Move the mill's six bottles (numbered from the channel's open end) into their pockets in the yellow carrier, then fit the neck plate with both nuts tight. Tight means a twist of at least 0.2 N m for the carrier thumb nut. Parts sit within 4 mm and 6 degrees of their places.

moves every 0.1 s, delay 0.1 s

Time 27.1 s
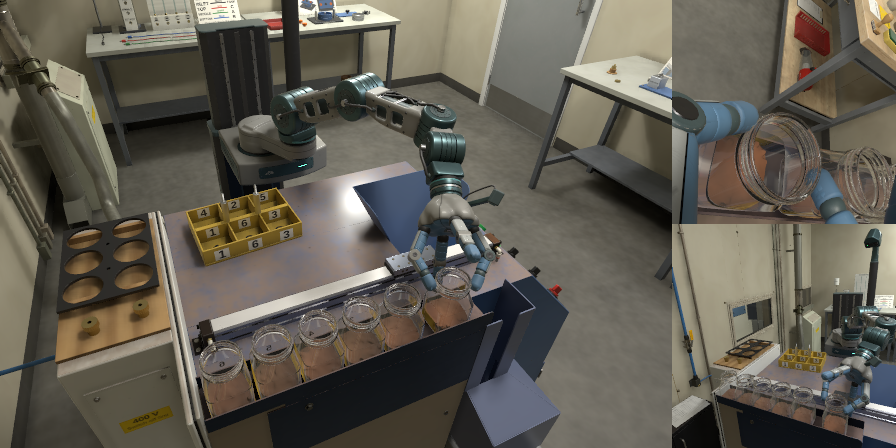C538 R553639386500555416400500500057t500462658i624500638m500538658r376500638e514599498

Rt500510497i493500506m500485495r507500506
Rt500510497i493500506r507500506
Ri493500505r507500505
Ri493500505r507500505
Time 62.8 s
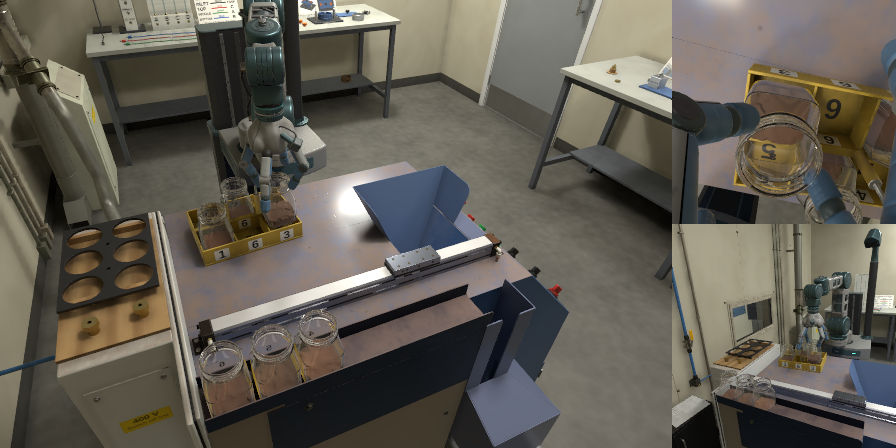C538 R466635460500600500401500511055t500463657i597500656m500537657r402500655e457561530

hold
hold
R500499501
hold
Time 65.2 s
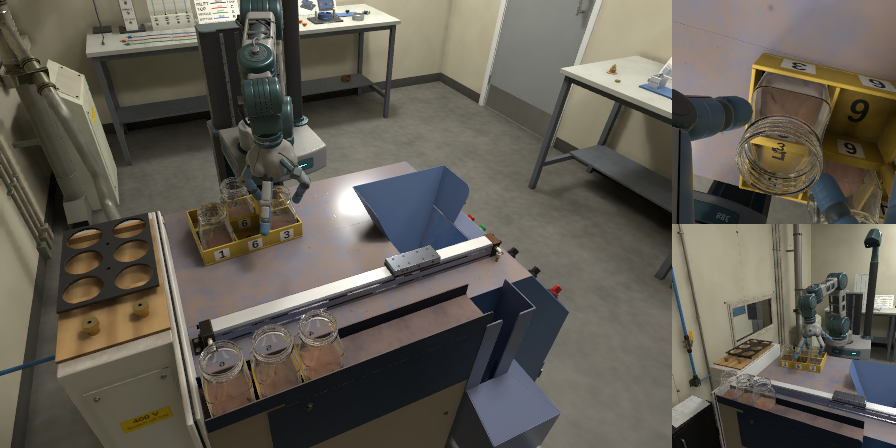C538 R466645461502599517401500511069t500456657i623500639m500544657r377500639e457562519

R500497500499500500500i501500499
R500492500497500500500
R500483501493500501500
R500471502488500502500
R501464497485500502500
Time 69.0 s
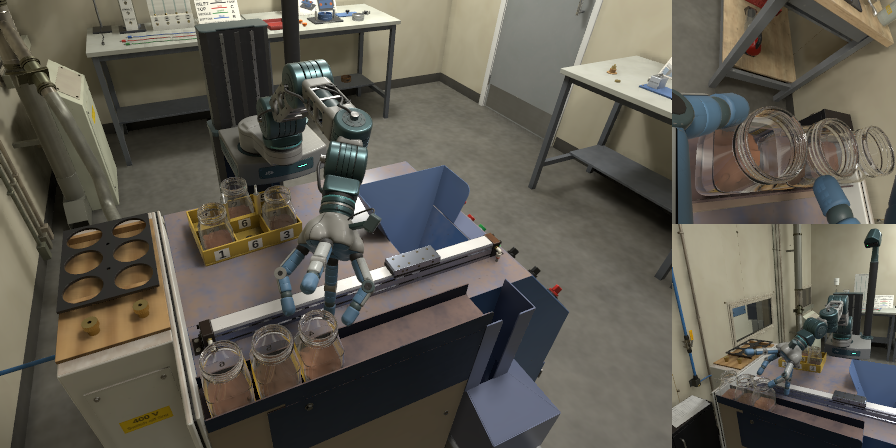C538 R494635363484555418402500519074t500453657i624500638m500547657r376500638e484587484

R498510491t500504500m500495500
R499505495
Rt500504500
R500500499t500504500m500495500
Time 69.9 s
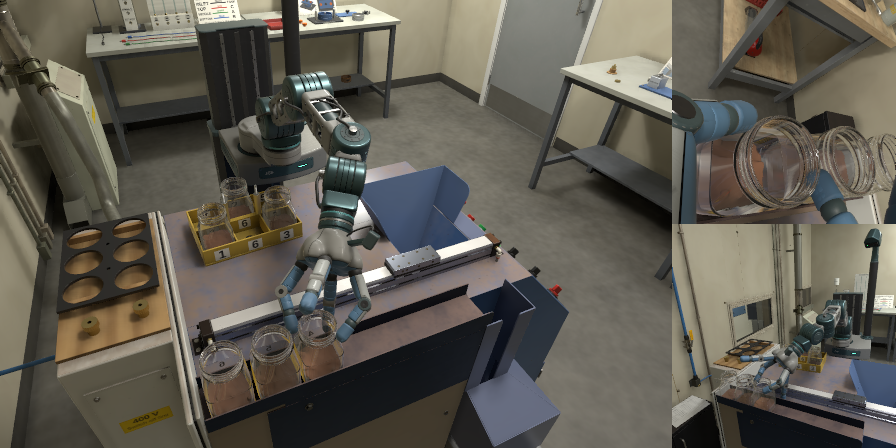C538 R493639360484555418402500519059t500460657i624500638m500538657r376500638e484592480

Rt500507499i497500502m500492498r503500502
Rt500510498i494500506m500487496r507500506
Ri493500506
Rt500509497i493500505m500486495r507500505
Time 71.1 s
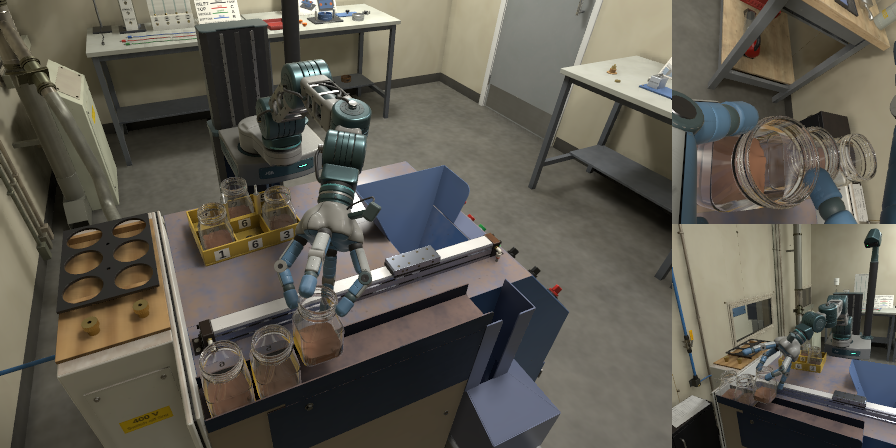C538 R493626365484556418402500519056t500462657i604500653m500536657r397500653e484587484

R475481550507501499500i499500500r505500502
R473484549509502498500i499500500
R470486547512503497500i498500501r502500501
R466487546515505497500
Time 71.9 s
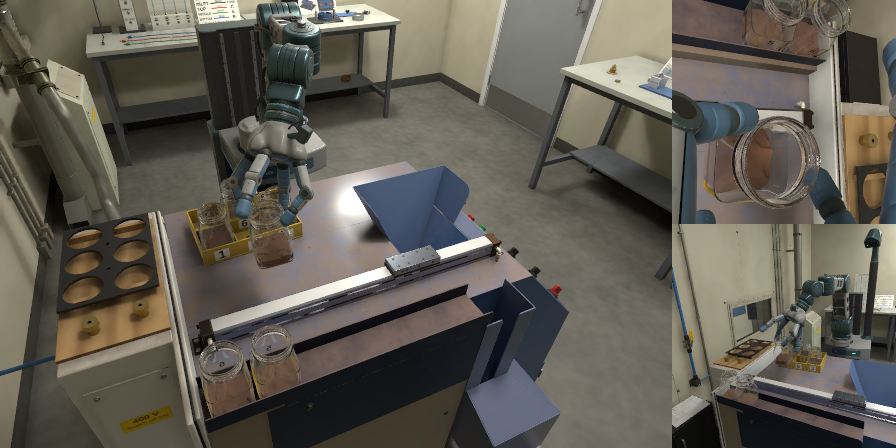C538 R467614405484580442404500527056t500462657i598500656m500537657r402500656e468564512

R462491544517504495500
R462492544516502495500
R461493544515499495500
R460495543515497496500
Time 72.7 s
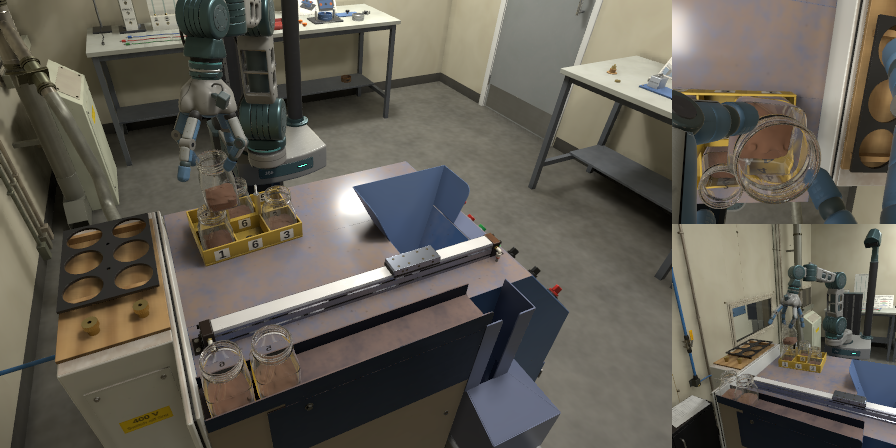C538 R435610443494598479403500523056t500462657i598500655m500537657r403500656e451561525

R463499538511493497500e463500513
R469499532510494498500e469501510
R481498522507496499500
R489499512504498499500
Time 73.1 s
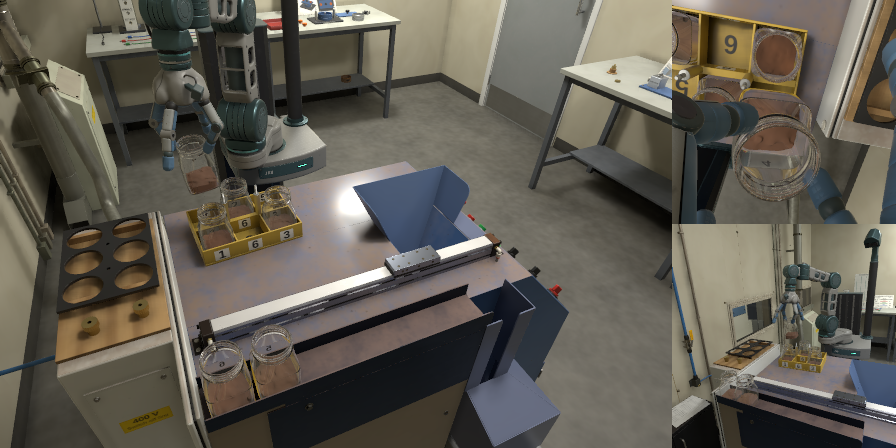C538 R421610458499600492401500514056t500462657i598500655m500537657r403500656e438561532

hold
hold
R500499500501500500500
hold
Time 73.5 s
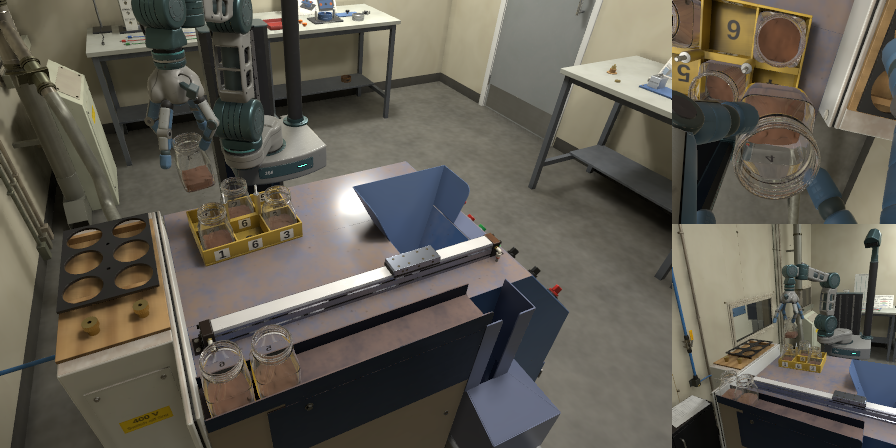C538 R420610460499600494401500513055t500462657i598500655m500536657r403500656e436561532

hold
hold
hold
Rt500510497m500484494r499500500
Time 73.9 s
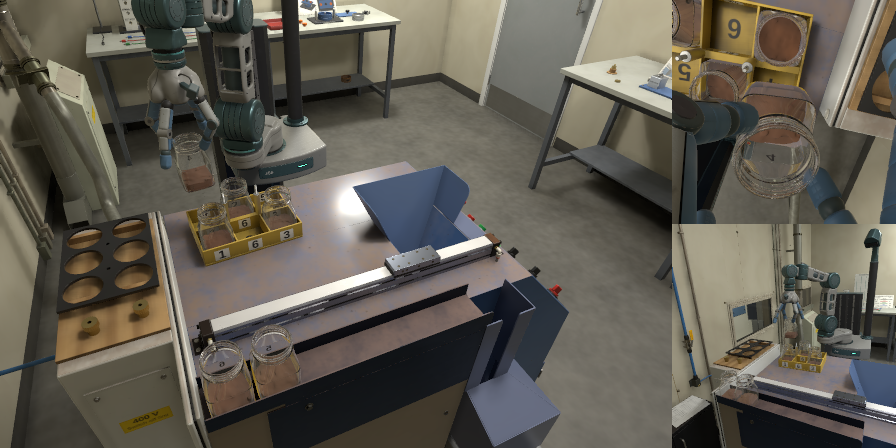C538 R420610460499600495401500513055t500462657i598500655m500536657r403500656e436561532

Rt500511497m500481493
Rt500512497
Rr501500500
Rm500481493
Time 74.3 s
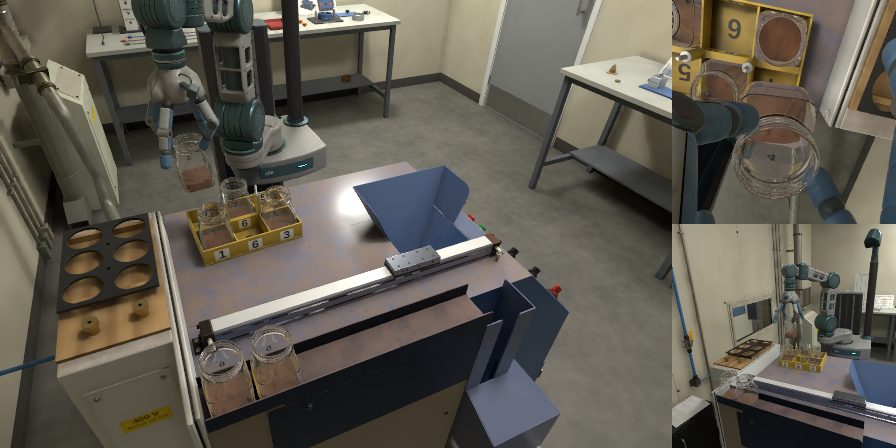C538 R420610460499600495401500512054t500463657i598500655m500536657r401500656e436561532

hold
hold
hold
R500506501500501500500
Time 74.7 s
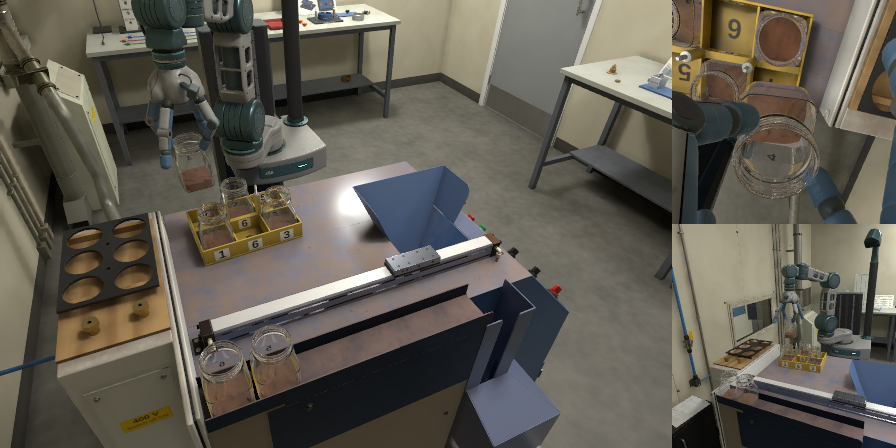C538 R420610460499600495401500512054t500463657i598500655m500536657r403500656e436561532

R500515503500502500500e493500507
R500524504500503500500e481501512
R499530504e483501511
R500534503500502500500e491501508
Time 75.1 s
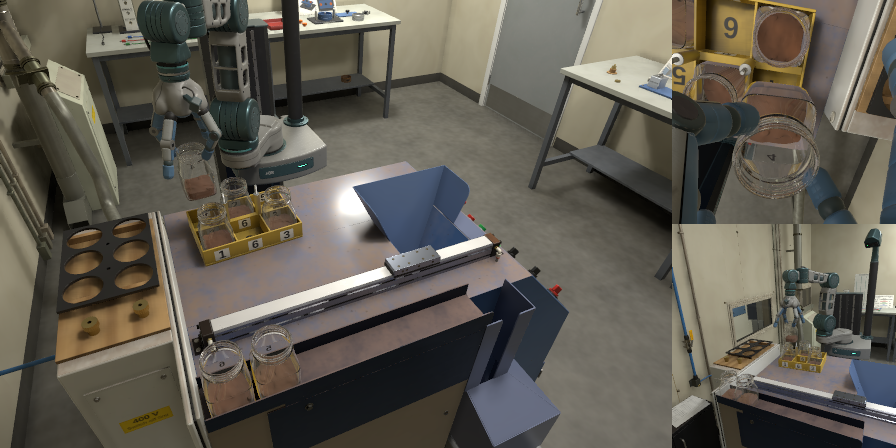C538 R420618461499600495401500516054t500463657i598500655m500536657r403500656e433561534

R502537501
R501535501
R499526501
R500516501
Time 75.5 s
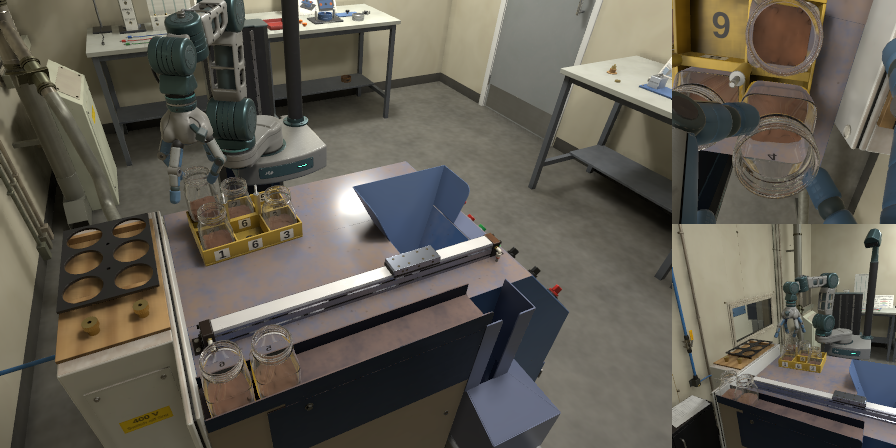C538 R420633462499600495401499517054t500463657i598500655m500536657r403500656e430561536

R500511500
R500507500
R500503500
hold
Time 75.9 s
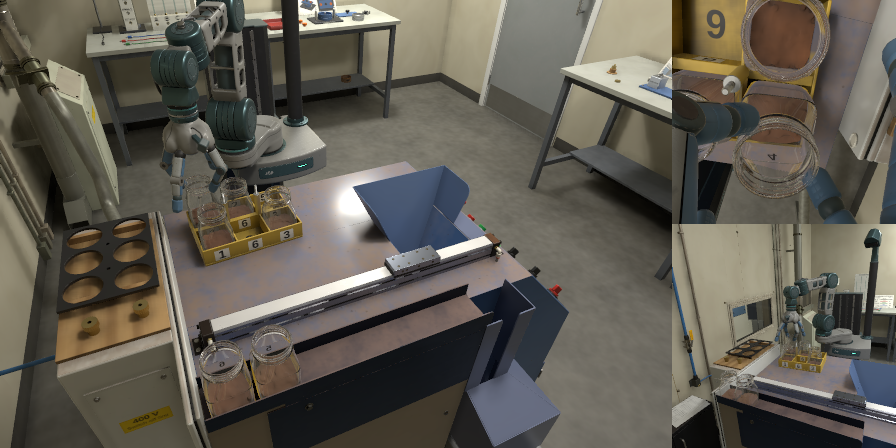C538 R420638462499600495401500517054t500463657i598500655m500536657r403500656e430561535

hold
hold
R500503501498500500500
R500507501496500500500
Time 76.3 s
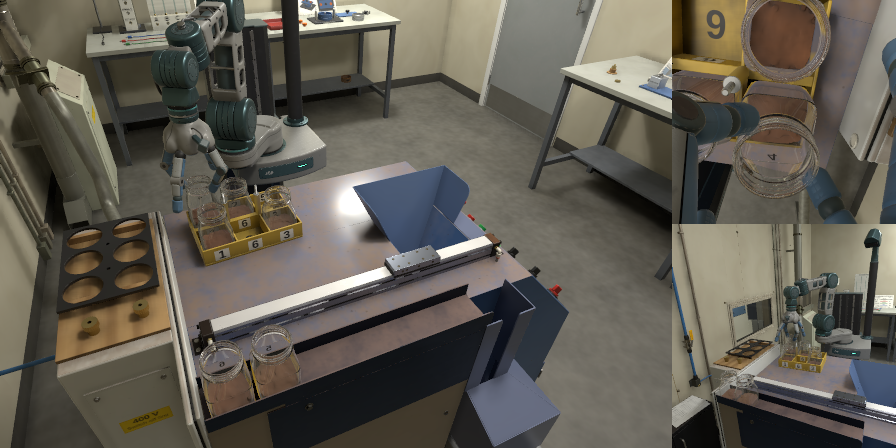C538 R420638461499600495401500517054t500463657i598500655m500536657r403500656e430561535

R500511502494500501500
R500513502493500501500
R500512502494500501500
R500509501495500501500t500509497m500486495
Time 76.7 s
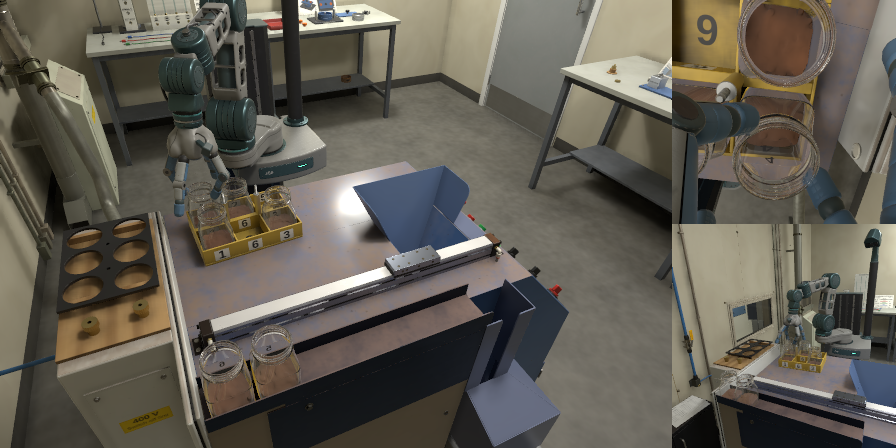C538 R420644462498599486401500517054t500463657i598500655m500536657r403500656e431562540

R500505501t500503499m500495498
R501502501t500499500m500501500
Rt500496500m500503500
Rt500494500m500504500
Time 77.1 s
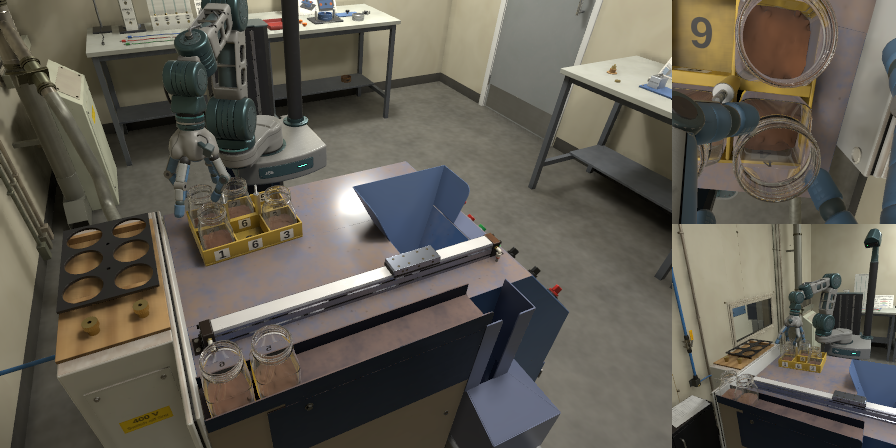C538 R420645462497598482401500517056t500463657i598500655m500538657r403500656e431563543

Rt500492501i512500493m500507500r487500493
Rt500491501i515500491m500505500r485500492
Rt500491501i519500488r485500491
Rt500491501i515500490r486500490
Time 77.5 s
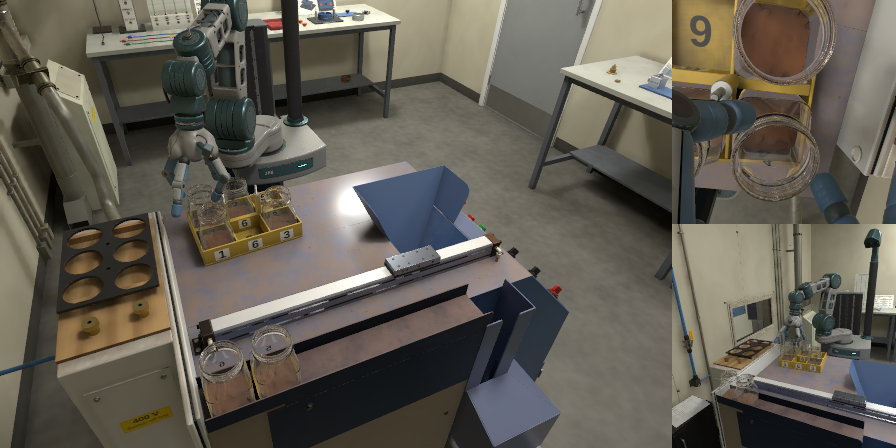C538 R419645462497598482401500517066t500459656i609500649m500544657r391500650e431563543

Rt500491502i511500492r488500490
Rt500490502i506500495r491500493
Ri503500497r495500496
Rt500491501i502500498
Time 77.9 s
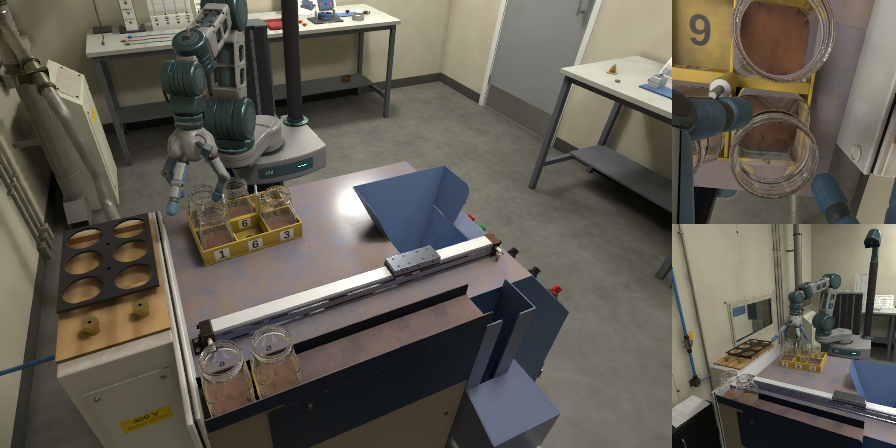C538 R419645462498598482401501517069t500457657i622500640m500544657r378500639e431563543

Rt500491501r499500499
R504498499t500490501
R504492499
R503480498
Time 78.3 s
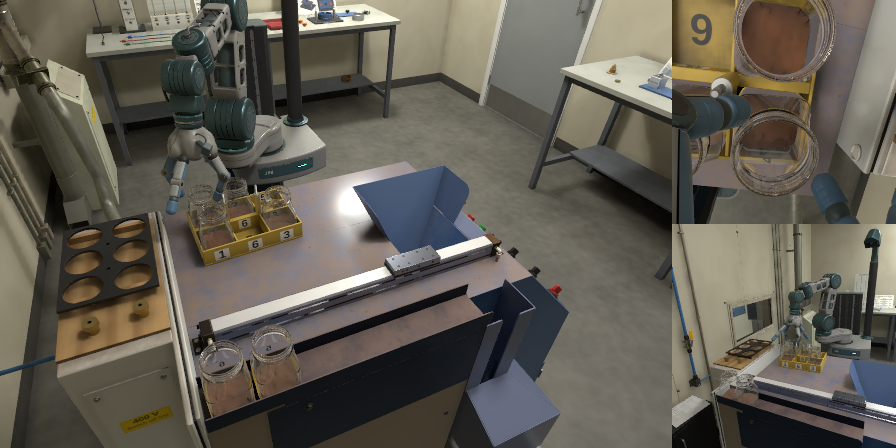C538 R419644463498598483401501517072t500453658i623500638m500544657r376500638e431563543

R503466497
R508460491498500501500t500496501
R516463479493499501500t500505500
R525471467489497502500t500508499
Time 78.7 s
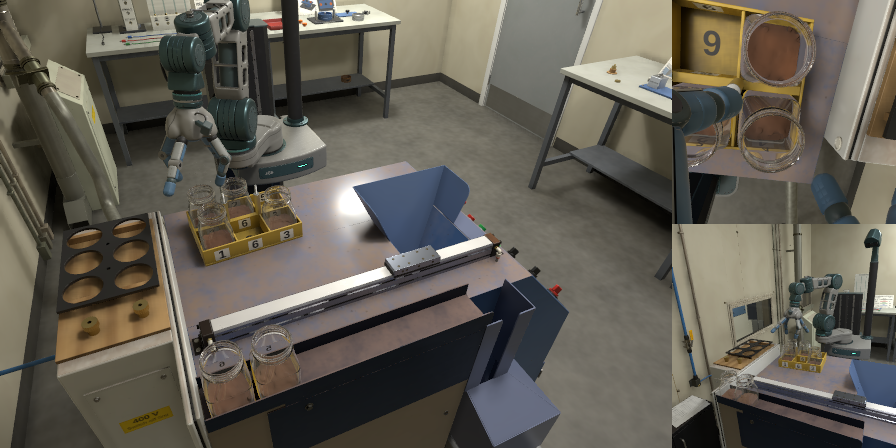C538 R422630460497598479401500516078t500447659i623500638m500544657r376500638e432563545

R530480460487496502500t500507499
R533485456485496502500e505497487
R533487455484496502500
R533489456485496502500t500501500
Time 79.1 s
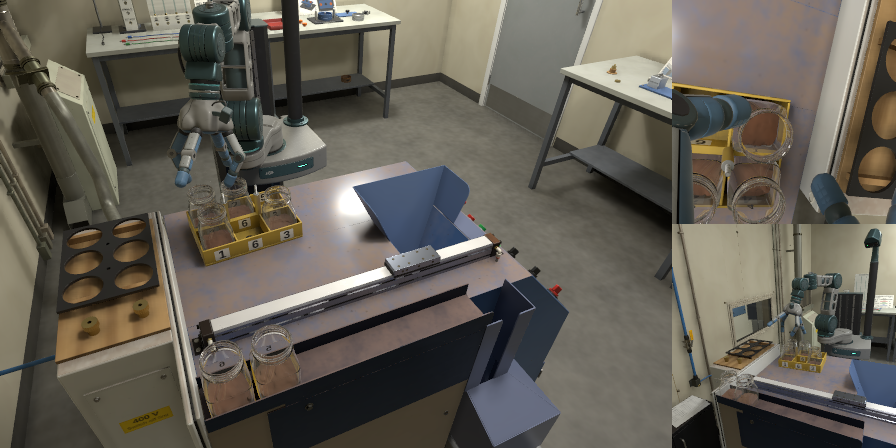C538 R435622442496592461401500511070t500455658i624500638m500544657r376500638e435562540

R534490455486497501500
R535491455486499501500
R535493454487500501500
R535495454488501501500
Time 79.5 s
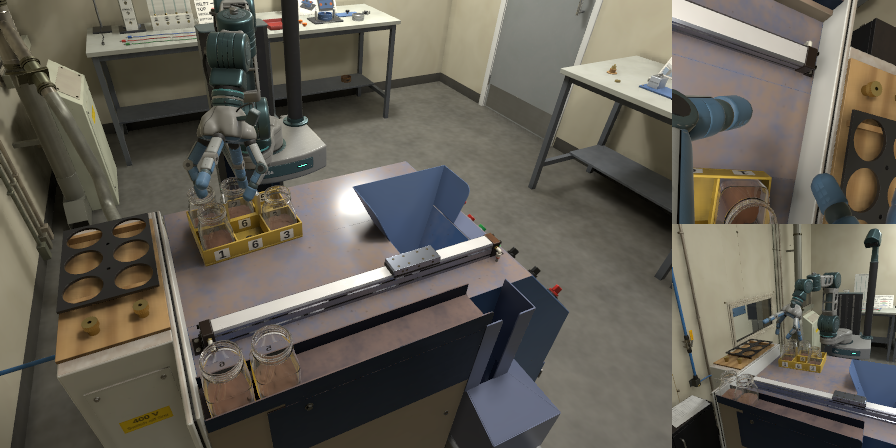C538 R449618422495583444400500508069t500456658i624500638m500544657r376500638e440561531

R533497453490502501500
R533498453490503501500t500497500m500503500
R533498453490504501500
R533498453491504501500
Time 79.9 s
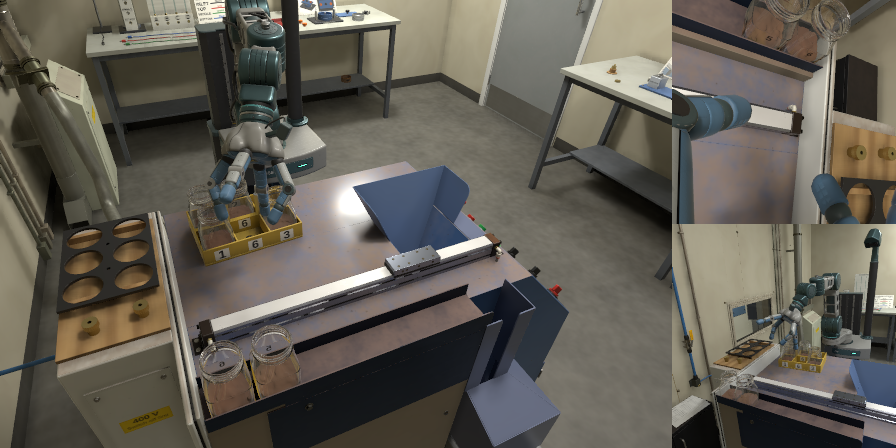C538 R463616402492574433401500511072t500454658i624500638m500545657r376500638e450562517

R533499452491504502500
R530504451490504502500
R524510450490503502500
R514517452490502502500
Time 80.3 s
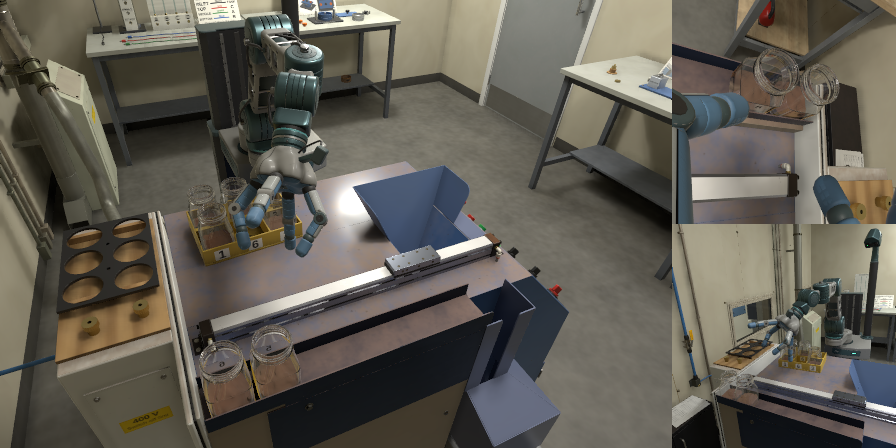C538 R476617382487565426401500517075t500453658i624500638m500547657r376500638e463568500

R504523456490501501500
R498523465491501501500
R495517477494500501500
R496510488
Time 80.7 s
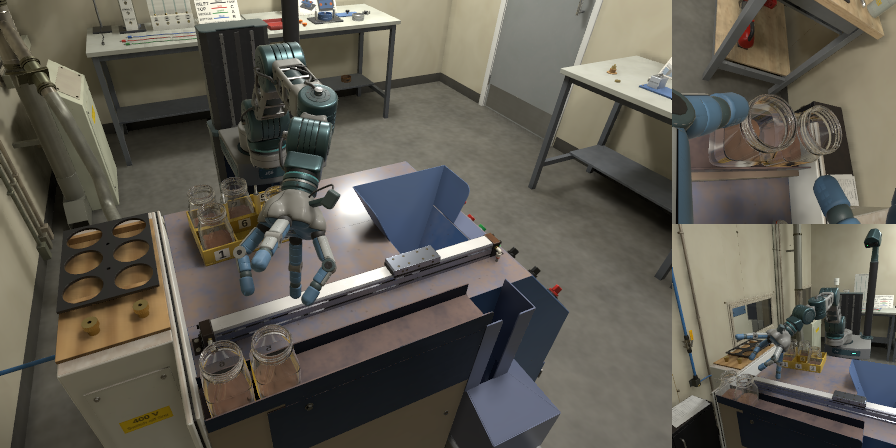C538 R478625365484556419402500519075t500453658i624500638m500547657r376500638e470579486

R497504495498500500500
hold
hold
R500504497
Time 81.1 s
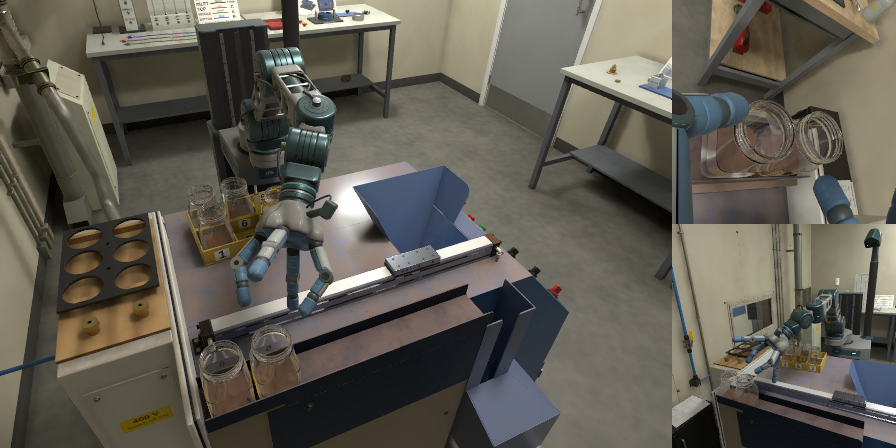C538 R477627363484554418402500519075t500453658i624500638m500547657r376500638e470581484

R499509493
R498514488
R498517485
R497518484
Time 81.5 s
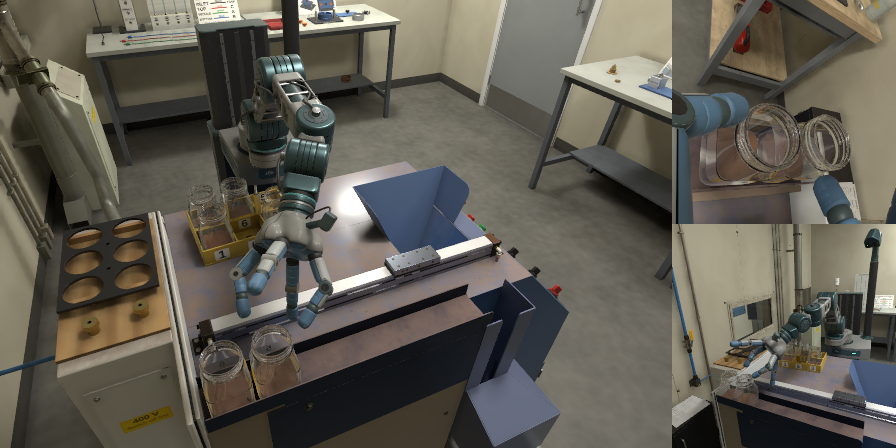C538 R477632358484554418402500519075t500453658i624500638m500547657r376500638e470585479

R498518485
R499514488
R499510491t500505500m500495500
R499505495
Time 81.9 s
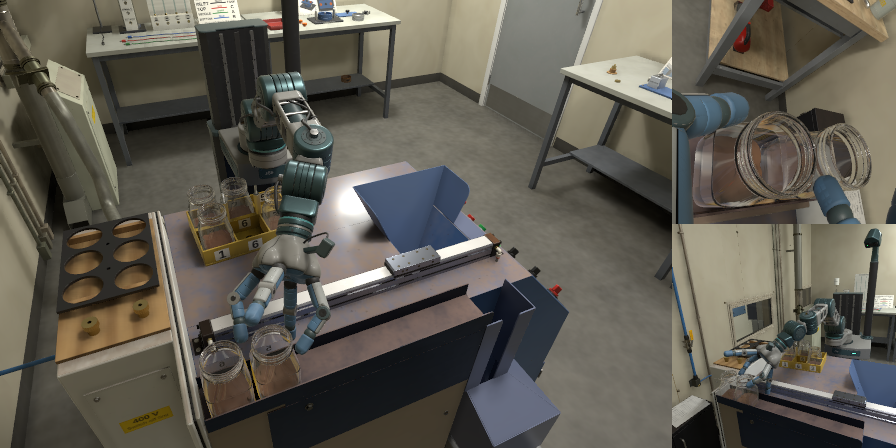C538 R476638353484554418402500519073t500454658i624500638m500546657r376500638e471592475

R499502497t500505500m500495500
Rt500505500m500495500
Rt500505500m500495500
Rt500505500m500495500
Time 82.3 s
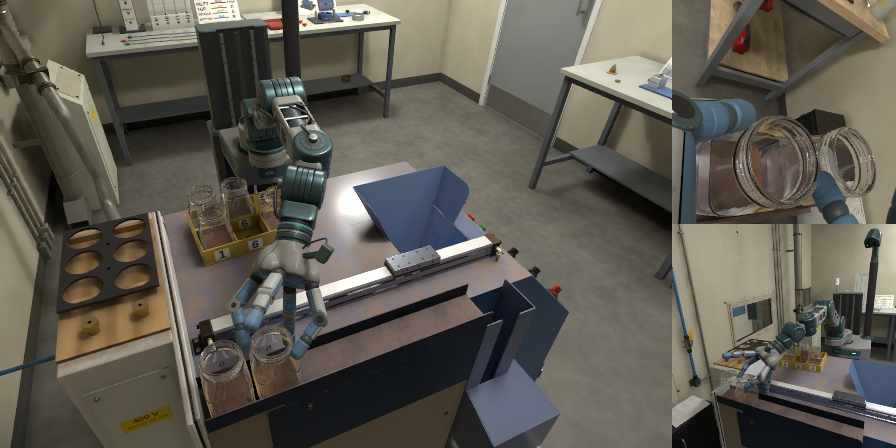C538 R476639352484554418402500519061t500460658i624500638m500540657r376500638e471593474

Rt500500499m500495500
Rt500502499m500497499
Rt500506498i496500503m500492497r502500502
Rt500511497i493500506m500487496r506500505
Rm500487496r507500506
Ri493500505m500487496r507500506
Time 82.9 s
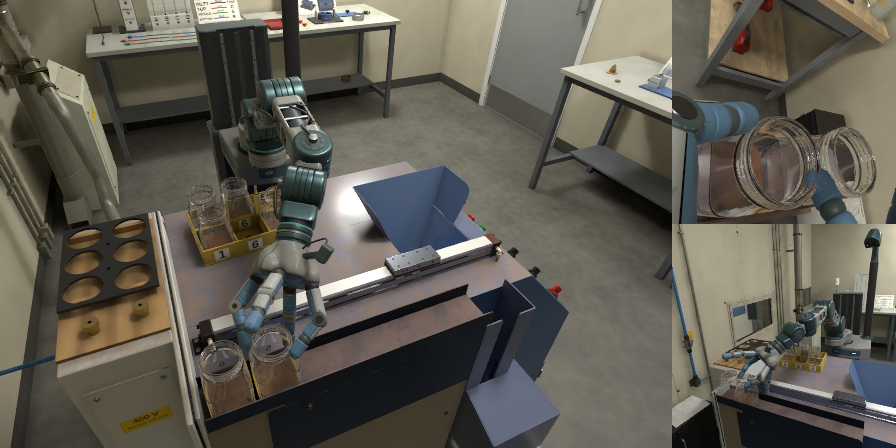C538 R476639352484554418402500519056t500463657i620500641m500537657r378500640e471593474

Ri493500505r507500505
Ri493500505r507500505
R500496501t500508498i493500505r507500505
R500491502i493500505m500488496r507500505
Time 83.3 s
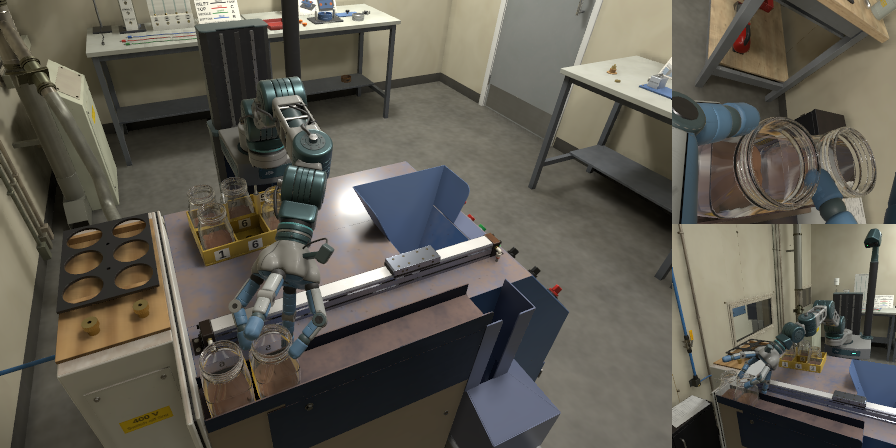C538 R476639352484554418402500519055t500463657i612500647m500537657r387500647e471593474

R501481503i493500504r507500505
R502470505t500507498i492500504m500489497r505500503
R499466514501500500500i494500503r501500500
R490471530503500500500i494500503
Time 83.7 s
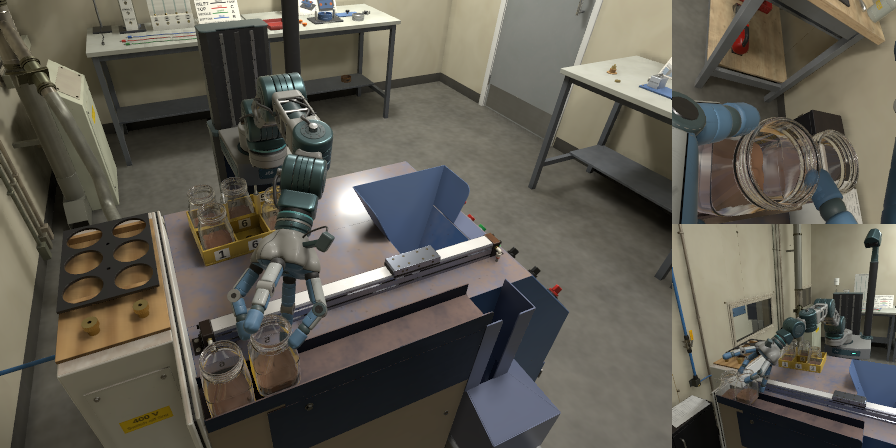C538 R476632353484554418402500519055t500463657i603500653m500537657r394500652e471590476

R483477542504499499500r502500501
R480481548505499498500r505500503
R482484550508497498500
R485486551511495498500e471472540
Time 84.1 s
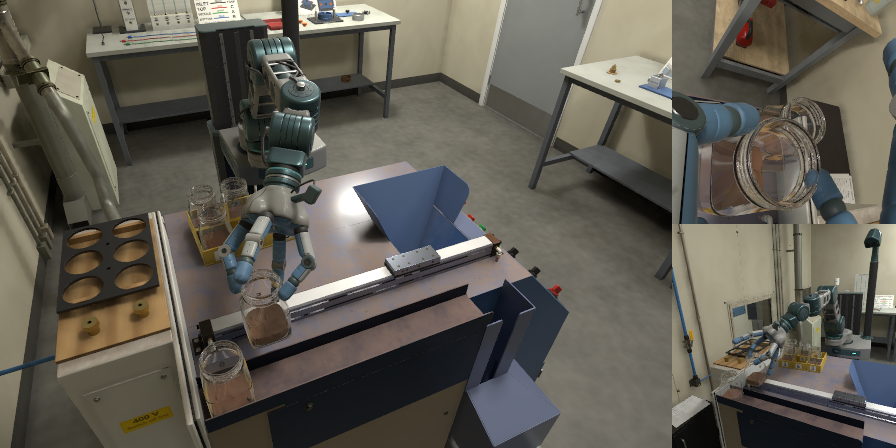C538 R471622369486558420402500518056t500463657i598500656m500538657r396500653e464574489

R488487553513493497500
R490489553515491497500
R493490553517489497500
R493490553517489498500
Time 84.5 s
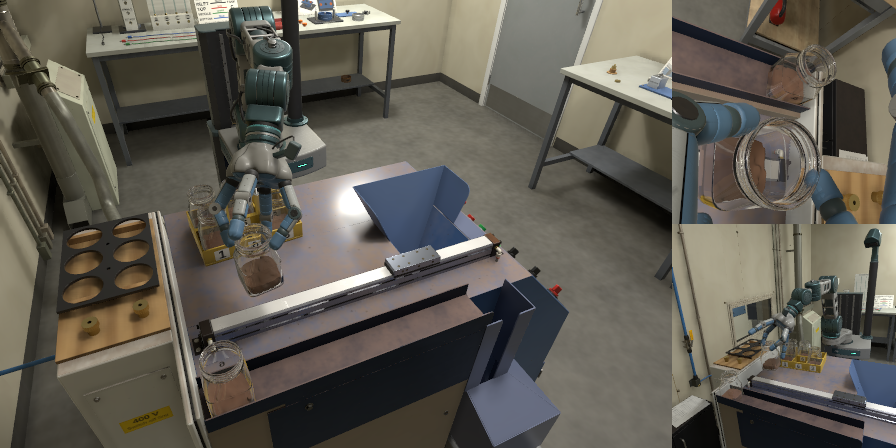C538 R466617391495571430400501508056t500463657i598500656m500538657r399500655e453564506

R492490553517489499500
R493491553517490499500
R494492553517492500500
R493493554517495500500
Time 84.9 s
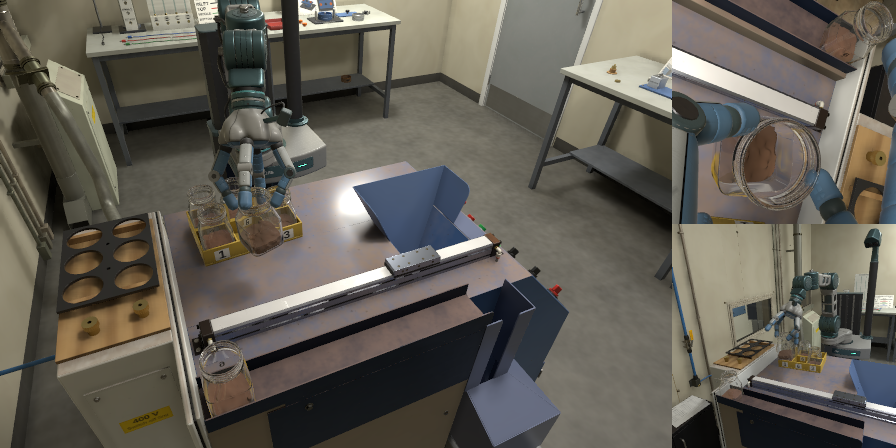C538 R463613414506585448400503493056t500463657i598500656m500538657r399500655e444561518

R493493554516498500500
R494495554516500501500
R494496554515503501500
R494498554515506501500
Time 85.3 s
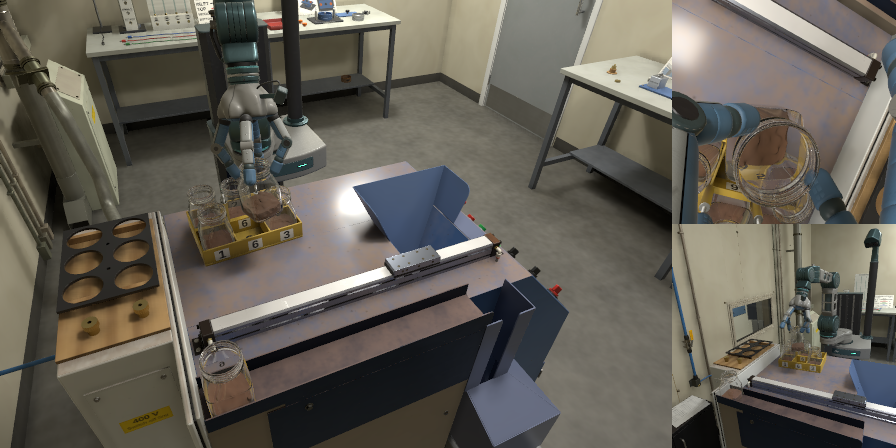C538 R460611437508594467401505490055t500463657i598500656m500537657r399500655e440561528

R493498554514508501500
R493499554514509502500
R494499552514509502500
R495499548513509502500
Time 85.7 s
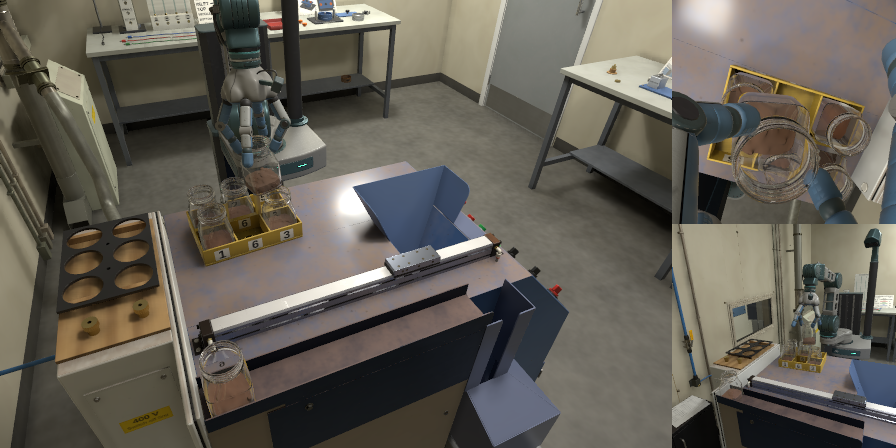C538 R457610460504599485400504501055t500464657i598500656m500537657r399500655e438562539

R495499538510507502500
R497499526507505502500
R499499515505502501500
hold
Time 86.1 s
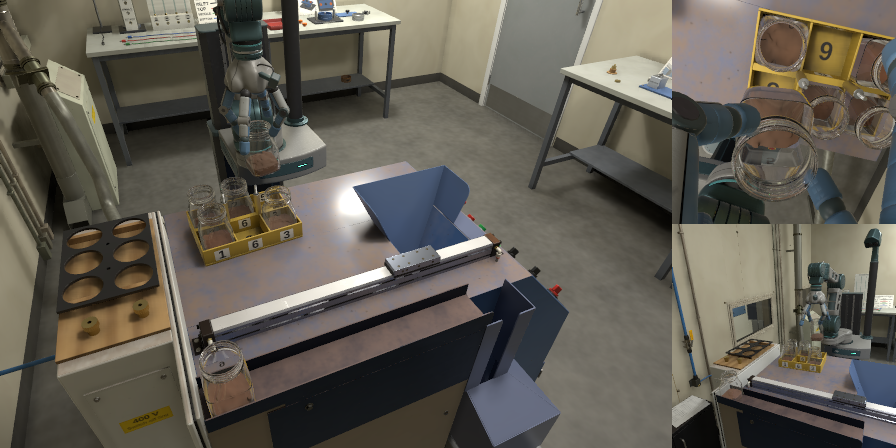C538 R455610477500600497401501512054t500464657i598500656m500537657r399500655e438564546

hold
hold
hold
hold
